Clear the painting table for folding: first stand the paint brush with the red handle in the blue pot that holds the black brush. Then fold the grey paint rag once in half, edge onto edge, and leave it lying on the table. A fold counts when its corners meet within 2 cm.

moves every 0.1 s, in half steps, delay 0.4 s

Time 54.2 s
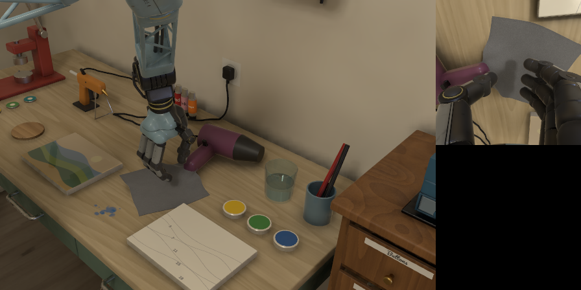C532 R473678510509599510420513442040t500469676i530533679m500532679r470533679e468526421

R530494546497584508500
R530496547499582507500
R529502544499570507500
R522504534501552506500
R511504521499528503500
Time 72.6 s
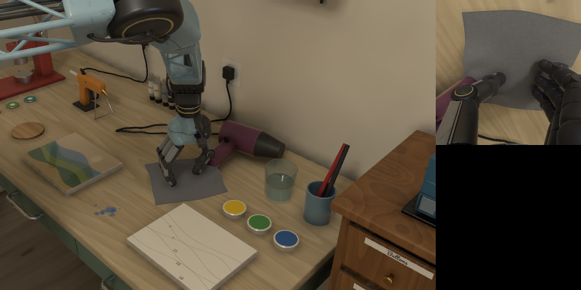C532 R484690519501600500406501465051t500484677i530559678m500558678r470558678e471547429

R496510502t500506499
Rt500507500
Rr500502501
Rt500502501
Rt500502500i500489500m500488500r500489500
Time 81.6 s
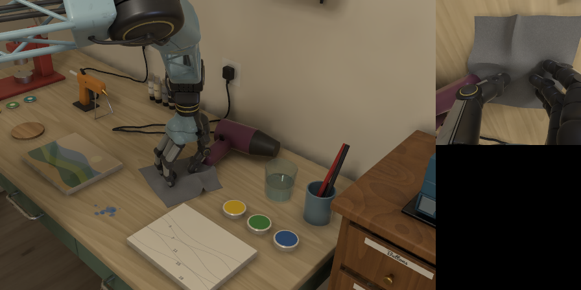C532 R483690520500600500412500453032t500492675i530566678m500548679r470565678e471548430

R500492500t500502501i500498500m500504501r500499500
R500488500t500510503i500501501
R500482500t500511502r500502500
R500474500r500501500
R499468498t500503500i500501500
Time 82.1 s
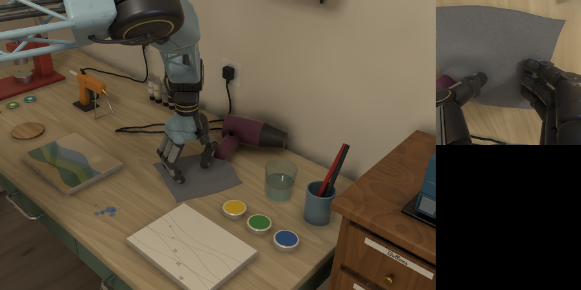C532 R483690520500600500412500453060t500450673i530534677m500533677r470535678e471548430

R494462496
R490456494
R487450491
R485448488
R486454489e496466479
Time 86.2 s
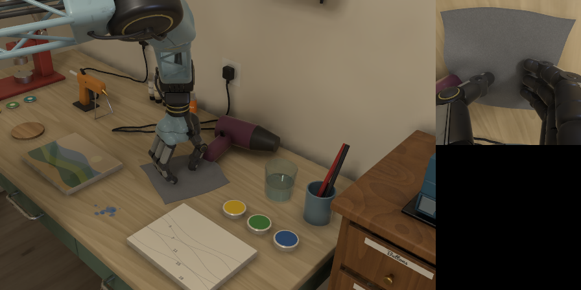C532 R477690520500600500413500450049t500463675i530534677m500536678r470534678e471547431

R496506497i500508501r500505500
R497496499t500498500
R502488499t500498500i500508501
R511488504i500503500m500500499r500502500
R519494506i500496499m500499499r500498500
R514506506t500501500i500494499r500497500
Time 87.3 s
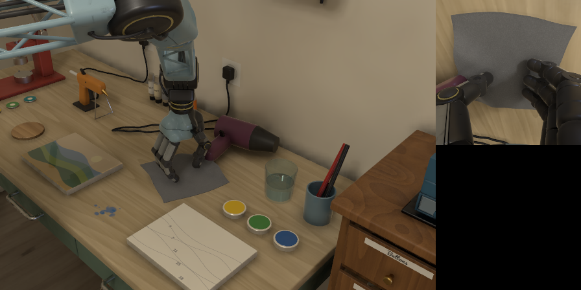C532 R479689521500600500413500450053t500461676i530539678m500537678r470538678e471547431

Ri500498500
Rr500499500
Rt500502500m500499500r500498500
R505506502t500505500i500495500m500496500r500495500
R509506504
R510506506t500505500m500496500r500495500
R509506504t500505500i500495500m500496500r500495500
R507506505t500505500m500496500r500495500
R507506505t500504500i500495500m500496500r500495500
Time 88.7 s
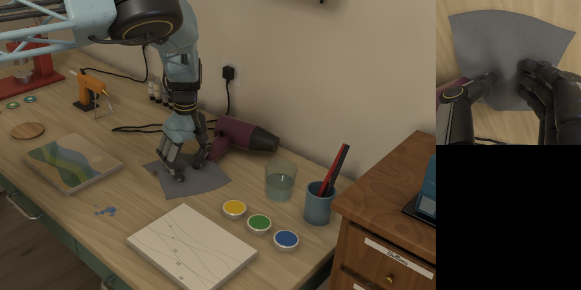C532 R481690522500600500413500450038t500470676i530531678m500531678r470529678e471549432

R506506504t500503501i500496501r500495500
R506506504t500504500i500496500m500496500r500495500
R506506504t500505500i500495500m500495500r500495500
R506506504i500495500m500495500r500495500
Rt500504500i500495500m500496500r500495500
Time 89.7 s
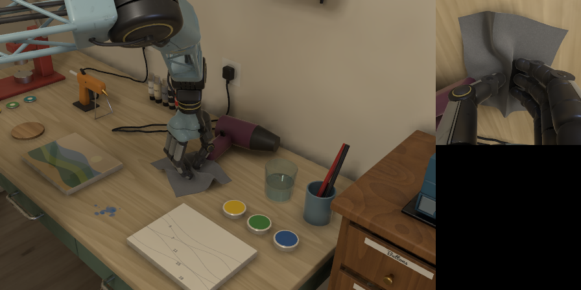C532 R484690524500600500413500450013t500483675i530519678m500519678r470515678e470550433

Rt500504500i500496500m500496500r500495500
Rt500505500i500496500m500496500r500494500
Rt500501500i500496500m500495500
Ri500495500m500495500
Ri500495500m500494500
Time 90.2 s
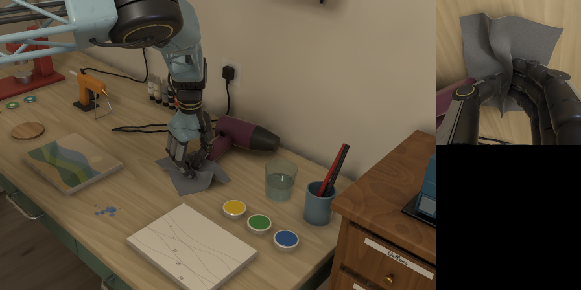C532 R485690524500600500413500450003t500487676i530513678m500514678r470508678e471550433

Rt500501499i500495500m500499499
Rt500503499i500497500m500498499
Rt500513495i500496498m500493498r500493497
Rt500521490i500492495m500488495r500488494
Rt500526487i500489494m500485494r500486493
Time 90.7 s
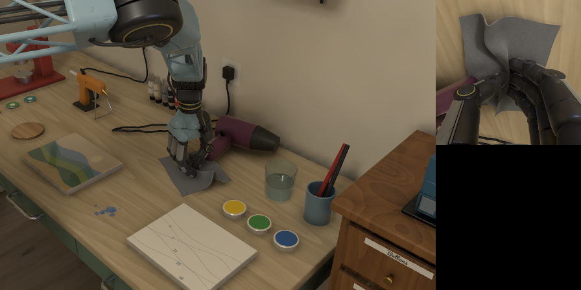C532 R484690524500600500413500450001t500487677i530508678m500511679r470505679e471550432

hold
Ri500493497
Rt500524487
hold
hold
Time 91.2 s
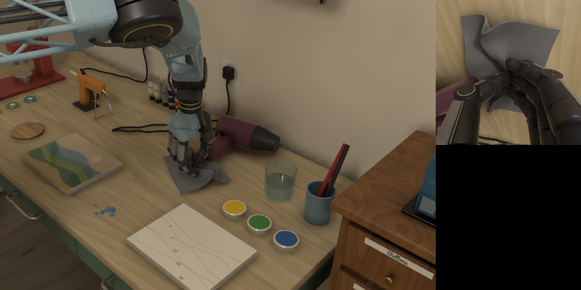C532 R485690524500600500413500450000t500488676i530502676m500512678r470502678e471550432

Rt500515493i500505501m500495498r500498498
Rt500505497i500509502m500492496r500506500
Ri500509502r500506500
Rt500507496i500508502m500491496r500507500
Rt500512493m500491496r500507501
Rt500515491
Rt500519489m500491495
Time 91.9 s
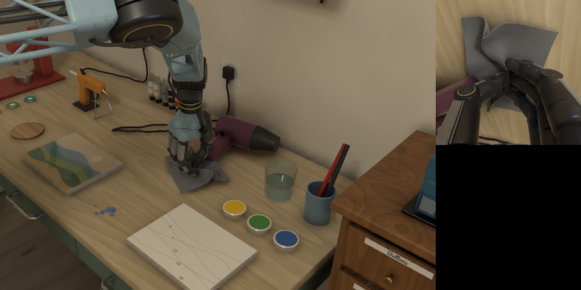C532 R485690524500600500413500450000t500489676i530504676m500512678r470503677e471550433

Rt500510495m500490495r500505501
Rt500506498r500506501
Rt500504499r500508502
Rt500504499r500508503
Rt500504499
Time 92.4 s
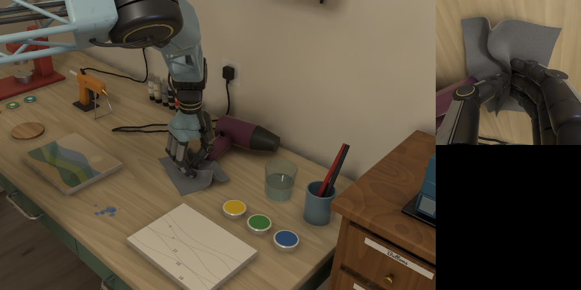C532 R485690524500600500413500450000t500490674i530511677m500513677r470510678e471550433

Rr500506503
Rr500504503
R499500498r500502503
R502494499r500501502
R505486502
R508476503r500500499
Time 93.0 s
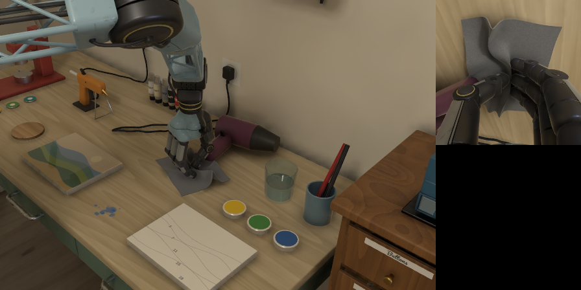C532 R485690524500600500413500450000t500490674i530511678m500513677r470514678e471550432

R511468504500498500500r500499498
R516464505500494500500
R522462509500492500500r500499499
R523460511500490500500
R521462510500488500500
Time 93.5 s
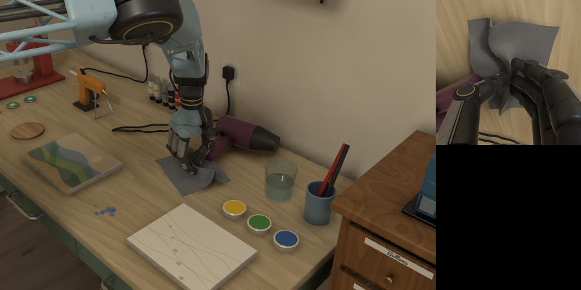C532 R486687525500600500413500450000t500490674i530512678m500513677r470514679e470549432

R520462508498486501500
R519462506498482501500
R517462507500480500500t500504498
R514466506500482500500
R512472505500486500500
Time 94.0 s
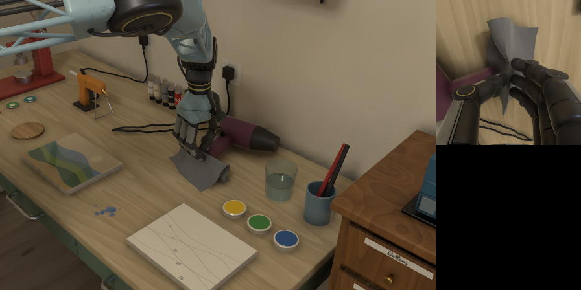C532 R491677527500600500418500443000t500490674i530512678m500513677r470513678e470545431

R509482504500490500500
R503490501
R500496500
hold
hold
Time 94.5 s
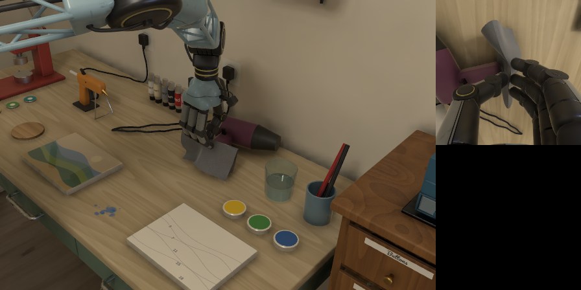C532 R495669528500600500428500431000t500489675i530512678m500512676r470513678e470543430

hold
hold
hold
hold
hold
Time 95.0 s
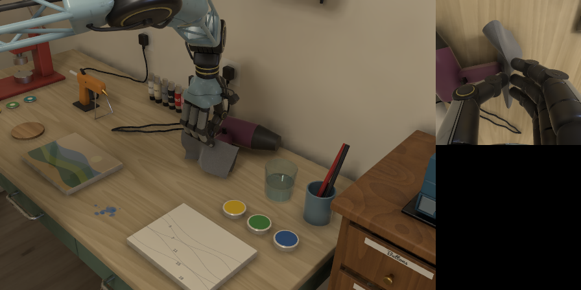C532 R495668528500600500428500430000t500489675i530512678m500512676r470513678e470542430

hold
hold
hold
hold
hold
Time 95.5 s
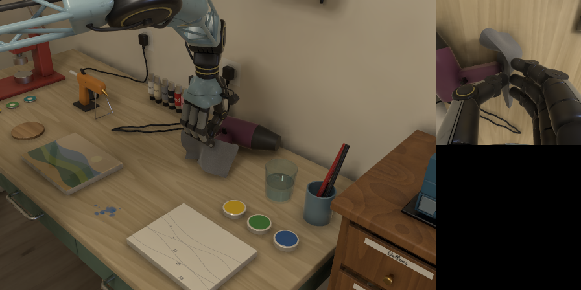C532 R495668528500600500428500430000t500489675i530512678m500512676r470513678e470542430

hold
hold
hold
hold
hold
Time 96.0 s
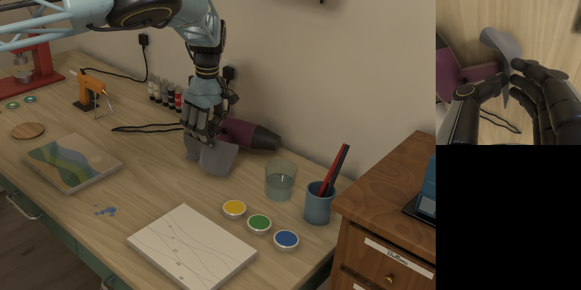C532 R495668528500600500428500430000t500489675i530512678m500512676r470513678e470542430

hold
hold
hold
hold
hold
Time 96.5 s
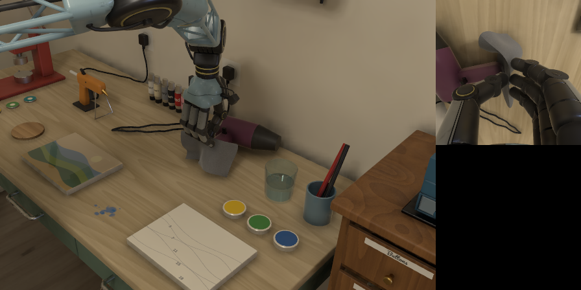C532 R495668528500600500428500430000t500489675i530512678m500512676r470513678e470542430

hold
hold
hold
hold
hold
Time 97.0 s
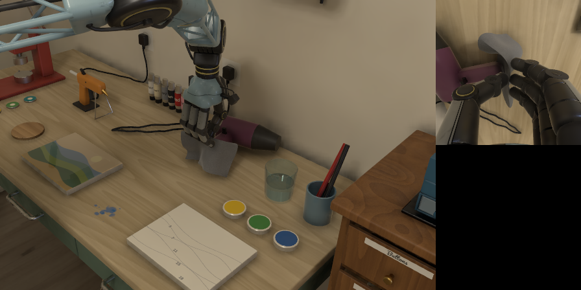C532 R495668528500600500428500430000t500489675i530512678m500512676r470513678e470542430

hold
hold
hold
hold
hold
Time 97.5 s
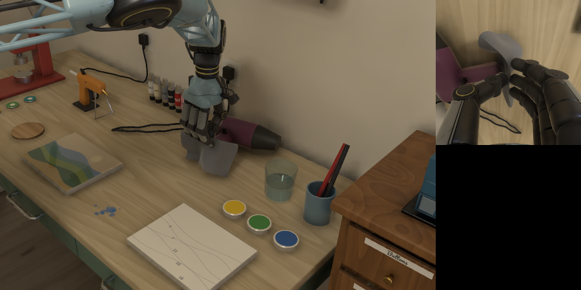C532 R495668528500600500428500430000t500489675i530512678m500512676r470513678e470542430

hold
hold
hold
hold
hold
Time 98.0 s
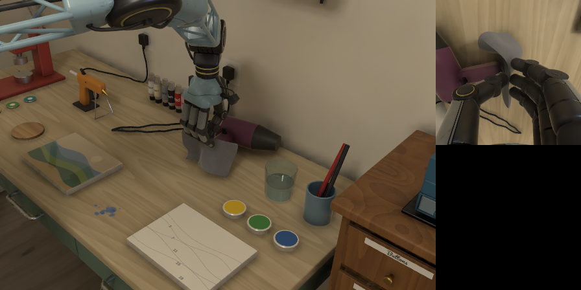C532 R495668528500600500428500430000t500489675i530512678m500512676r470513678e470542430

hold
hold
hold
hold
hold
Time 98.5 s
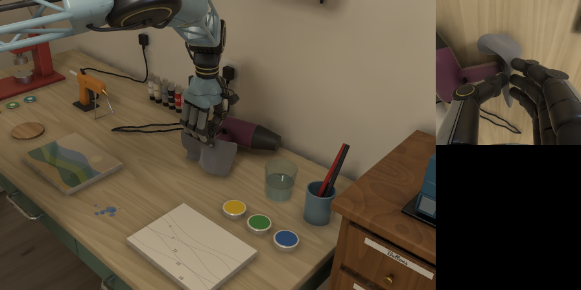C532 R495668528500600500428500430000t500489675i530512678m500512676r470513678e470542430

hold
hold
hold
hold
hold
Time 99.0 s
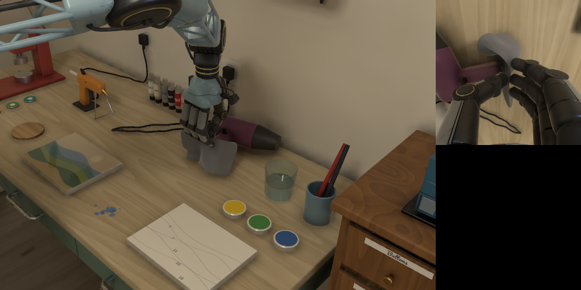C532 R495668528500600500428500430000t500489675i530512678m500512676r470513678e470542430

hold
hold
hold
hold
hold
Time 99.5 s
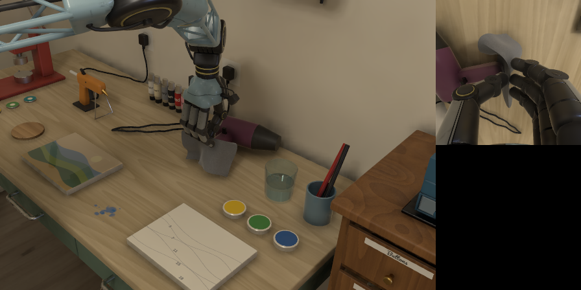C532 R495668528500600500428500430000t500489675i530512678m500512676r470513678e470542430

hold
hold
hold
hold
hold
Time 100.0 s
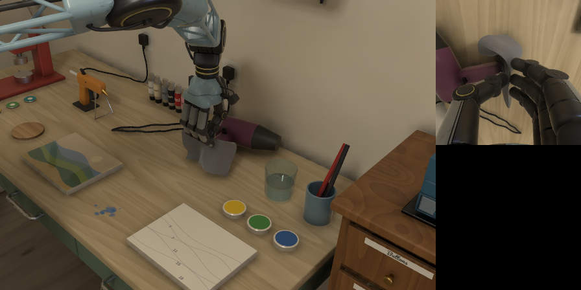C532 R495668528500600500428500430000t500489675i530512678m500512676r470513678e470542430

hold
hold
hold
hold
hold
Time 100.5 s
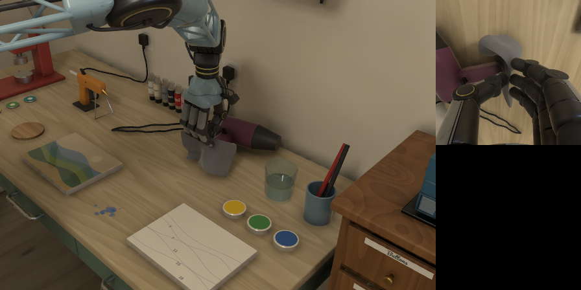C532 R495668528500600500428500430000t500489675i530512678m500512676r470513678e470542430

R495506494e503504492
R489514487e504504489
R483522479e505506484
R478526475
R472528471
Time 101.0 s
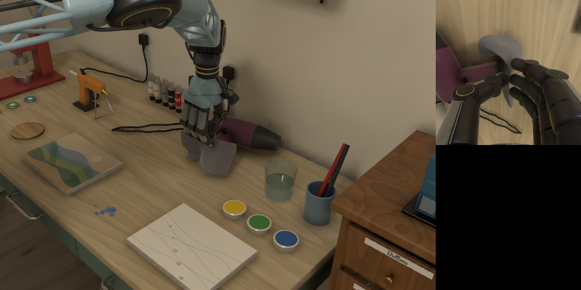C532 R495668528500600500428500430000t500489675i530512678m500512676r470513678e470542430

R471528470
R471526470
R471526470
R471528470
R471528470
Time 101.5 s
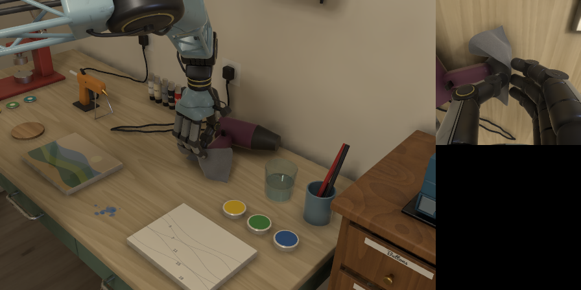C532 R490674523500600500428500430000t500489675i530512678m500512676r470513678e471543426

R472528471
R475526472
R476526474
R479524477
R482522482
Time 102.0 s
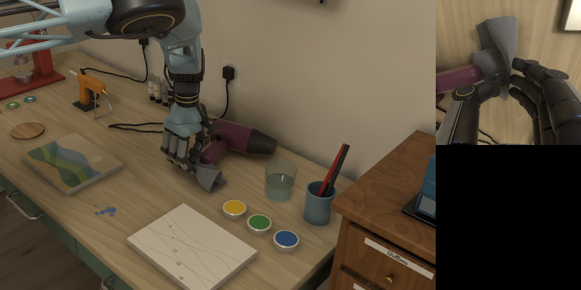C532 R483681516500600500428500430000t500488675i530512678m500512676r470513678e472543422

R487516487
R491508491
hold
R500500500
hold
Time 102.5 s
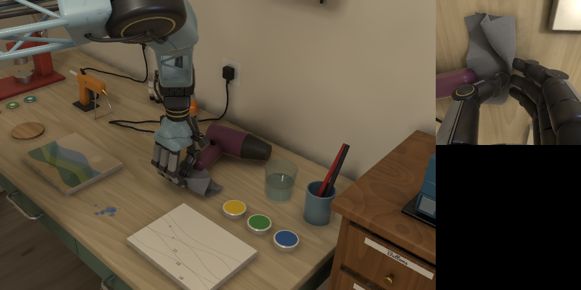C532 R477688509500600500428500430000t500488675i530512678m500512676r470513678e473544420

hold
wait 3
R491502491t500494501i500502500m500503502r500502500
R484502481t500489501i500506500m500508502r500505500
R478502475t500485501i500509500m500513502r500509500
R477498476t500483500i500511500m500513501r500511500
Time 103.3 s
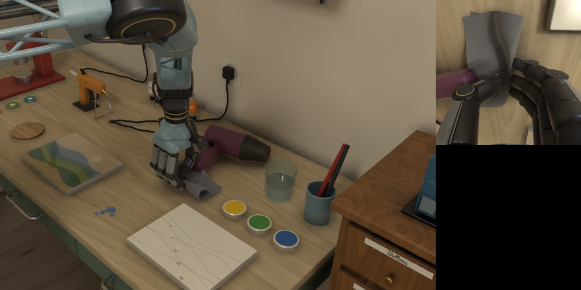C532 R476689509500600500428500430000t500488675i530512678m500512676r470513678e473544420

R478490478t500488500i500511500m500511500r500511500
R481474480t500491500i500512500m500509500r500511500
R491446487t500492500i500512500m500510500r500511500
R501422497t500491500i500512500m500511500r500512500
R513408513t500489500i500511500m500511500r500512500e489448479
